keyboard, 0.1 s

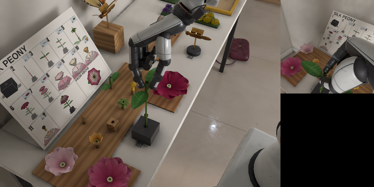R 16 553 557, -5 90 -42, -98 4 20, 1, tips 21 49 177, 23 81 178, 9 62 103, -14 57 92, -31 55 82. Camera 1540, 0 73 68, 100 0 0

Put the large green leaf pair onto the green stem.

> f13 x1
